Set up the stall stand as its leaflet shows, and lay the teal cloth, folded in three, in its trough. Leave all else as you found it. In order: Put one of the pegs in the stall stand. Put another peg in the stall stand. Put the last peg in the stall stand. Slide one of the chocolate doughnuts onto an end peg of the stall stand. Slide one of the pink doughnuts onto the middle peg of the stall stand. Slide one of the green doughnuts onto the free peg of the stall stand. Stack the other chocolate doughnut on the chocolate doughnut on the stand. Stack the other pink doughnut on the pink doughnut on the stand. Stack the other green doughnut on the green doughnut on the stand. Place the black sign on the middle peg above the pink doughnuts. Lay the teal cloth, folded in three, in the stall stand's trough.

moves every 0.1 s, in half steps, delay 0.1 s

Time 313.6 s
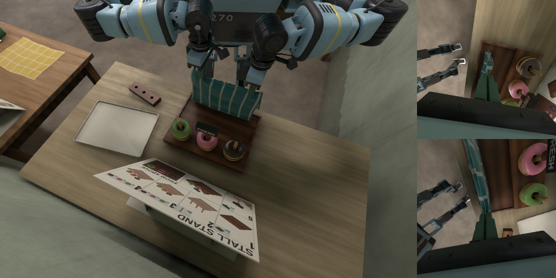C565 R497632374500600500460500408002e422589389 L540632355500600499460499408002e615581373

R493516483496500502500 L494516481494500501500
R493516483496500502500 L493514483496498502500
R493516483496500502500 L493514483496500502500
R493516483496500502500 L493516483494500501500
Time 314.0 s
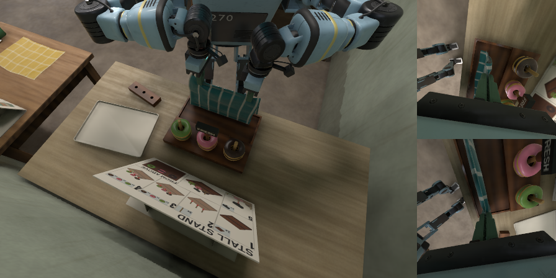C565 R496636370499600497460497408002e422590389 L539636351498600496460496408002e614583373

R493516483494500501500 L493518483494500501500
R492516480493500503500 L494518481495500504500
R494516481 L494516481495500504500
R493516483496500502500 L494516481494500501500
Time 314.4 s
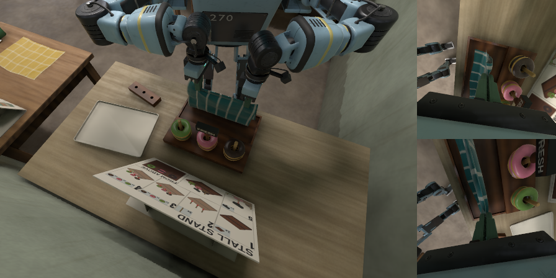C565 R494639366498600493460493409002e421592389 L537639347497600493460492409002e613585372

R493516483494500501500 L493516483494500501500
R491516482494500501500 L493514483496500502500
R491516482495500504500 L493514483496500502500
R491514484495500504500 L493514483494500501500
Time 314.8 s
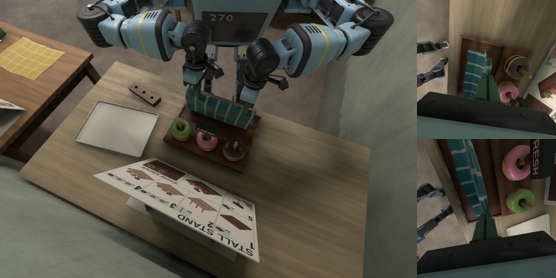C565 R493643362497599490460490409002e421594390 L536643343496599490460489409002e611587372

R491514484496500502500 L493516483493500503500
R491516482494500501500 L493516483
R493516483494500501500 L493516483496500502500
R493516483496500502500 L491516482494500501500
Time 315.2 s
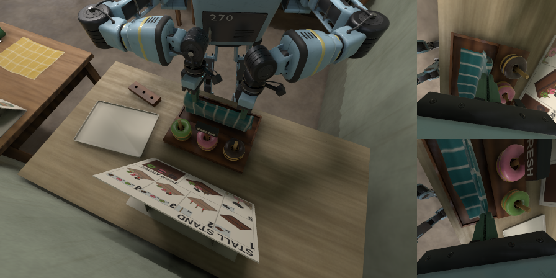C565 R491646358495599487461486409002e420595390 L534646339494599486460485409002e610589371

R493514483496500502500 L491514482493500503500
R493514483493500503500 L491514484
R493514485 L493512485496500502500
R495512487496500502500 L495512487496500502500
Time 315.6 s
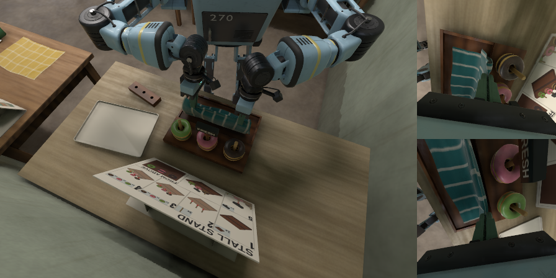C565 R489650354493598483461482410002e420597390 L532649335493598483461481410002e608591371

R495510489 L496510488496500502500
R498508492497500501500 L497508491
R498504496
hold
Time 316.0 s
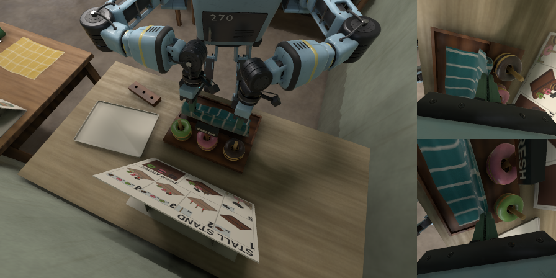C565 R488652352492598481461479410002e420598390 L531652333491598480461479410002e607592371

hold
hold
hold
R501500503499500502500 L502500501497500501500
R502502504496500502500 L504500505496500502500
